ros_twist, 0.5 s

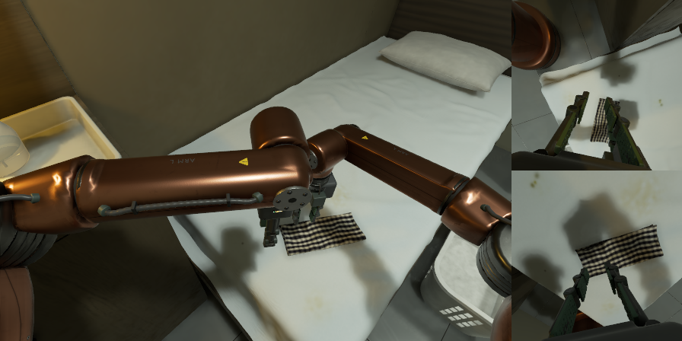R 801 -127 638, 0 0 -100, 18 -98 0, 38. L 679 -14 778, 0 2 -100, 98 17 0, 38. Camera 406 3 1291, 66 2 -75, 3 -100 0

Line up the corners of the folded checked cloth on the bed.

right_twist: {linear: {x: -0.011, y: 0.029, z: 0.010}, angular: {x: -0.01, y: 0.00, z: 0.00}}
right_gripper: {position: 0.038}
left_twist: {linear: {x: 0.000, y: 0.000, z: 0.000}, angular: {x: 0.00, y: 0.00, z: 0.00}}
left_gripper: {position: 0.038}
